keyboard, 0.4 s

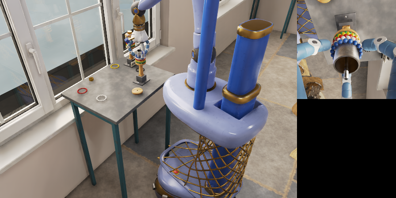R -58 639 1257, 0 100 0, -29 0 96, 58, tips 0 -37 139, 32 18 139, -32 19 139. Base. Camera 1609, -1 60 80, 100 2 0

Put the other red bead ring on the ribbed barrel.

> a1 r17 s1 x1
